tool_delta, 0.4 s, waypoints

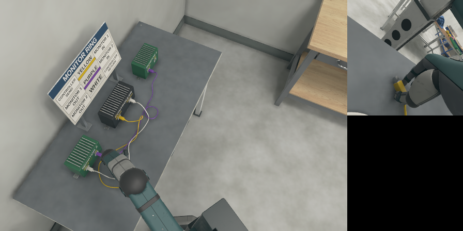R -162 1439 339, -8 99 -7, 72 1 -70, 7, tips 15 31 124, 15 62 126, 6 44 74. Base. Camera 1454, 3 89 46, 100 -3 0

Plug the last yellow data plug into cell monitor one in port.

R500500500500500500493t501518494i503480492m500500498 B500500500
